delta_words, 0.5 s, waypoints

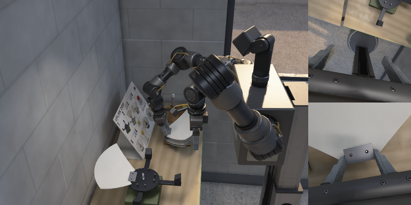R 27 1267 1678, 29 96 -4, -14 0 -99, 64. L 131 881 1114, 0 100 0, 6 0 100, 110. Base. Camera 1351, -2 54 84, 100 3 0

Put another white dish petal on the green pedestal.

R right 1 up 21 near 1 tipaway 0 close 10 L right 1 near 1 tipaway 0 B500500500
